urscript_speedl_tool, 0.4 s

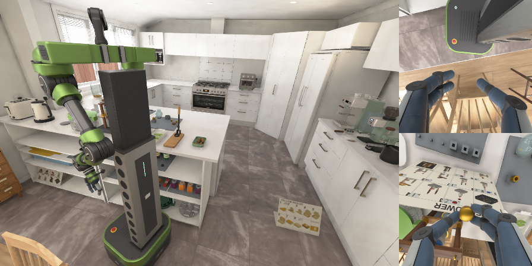R -780 442 1772, 1 100 1, 100 -1 5, 16, tips 0 -17 145, 12 18 147, -12 14 146. L -630 834 801, 0 100 0, 86 0 -51, 40, tips 0 29 145, 12 -28 146, -12 -28 146. Base. Camera 1675, 2 44 90, 100 -4 0

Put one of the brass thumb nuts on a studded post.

speedl(in_tool([-0.095, -0.215, -0.044, -0.01, 0.01, -0.45]), a=5) # right
rq_move(253) # right
set_thumb([0.000, 0.000, 0.000]) # right
set_index([0.000, 0.000, 0.000]) # right
set_middle([0.000, 0.000, 0.000]) # right
speedl(in_tool([-0.001, 0.000, 0.000, 0.00, 0.00, 0.00]), a=5) # left
rq_move(174) # left
set_thumb([0.000, 0.000, 0.000]) # left
set_index([0.000, 0.000, 0.000]) # left
set_middle([0.000, 0.000, 0.000]) # left
set_base([0.000, 0.000, 0.000])
